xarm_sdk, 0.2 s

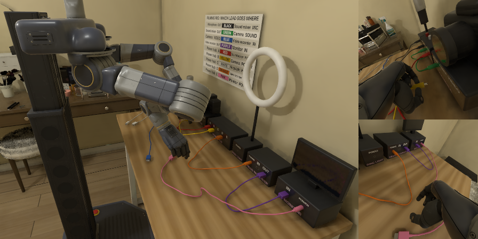R 363 -187 60, 24 14 -96, 39 -92 -4, 20, tips 15 22 124, 15 71 125, 6 43 74, -10 40 66, -21 39 59. L 514 160 28, 28 19 -94, 13 -98 -16, 2, tips 15 -34 107, 18 -56 108, 7 -45 63, -10 -43 56, -22 -42 51. Base. Camera 131 -900 567, 27 87 -43, 96 -29 0
right.set_servo_cartesian([362.7, -186.5, 60.4, -177.4, -15.8, 22.0])
right.set_gripper_position(180)
right.move_thumb(15.0, 22.0, 124.3)
right.move_index(15.4, 71.3, 125.0)
right.move_middle(6.3, 43.4, 74.1)
right.move_ring(-10.0, 40.2, 65.9)
right.move_little(-21.2, 39.3, 59.4)
left.set_servo_cartesian([513.5, 160.0, 27.7, -170.1, -17.2, 4.6])
left.set_gripper_position(14)
left.move_thumb(15.1, -34.0, 106.7)
left.move_index(18.5, -56.3, 108.1)
left.move_middle(6.6, -44.9, 62.8)
left.move_ring(-10.2, -43.0, 56.0)
left.move_little(-21.9, -41.6, 51.0)
base.move(0.0, 0.0, 0.0)

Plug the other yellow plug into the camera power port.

right.set_servo_cartesian([353.8, -165.8, 55.4, -177.8, -16.2, 27.1])
right.set_gripper_position(179)
right.move_thumb(15.7, 22.3, 124.2)
right.move_index(15.3, 71.5, 125.0)
right.move_middle(6.5, 43.9, 73.6)
right.move_ring(-10.0, 40.2, 66.0)
right.move_little(-21.4, 39.2, 58.7)
left.set_servo_cartesian([513.6, 159.7, 27.7, -170.1, -17.2, 4.6])
left.set_gripper_position(0)
left.move_thumb(15.5, -39.2, 104.4)
left.move_index(19.3, -51.0, 105.5)
left.move_middle(6.6, -44.9, 63.3)
left.move_ring(-10.6, -42.7, 55.7)
left.move_little(-21.3, -41.8, 51.7)
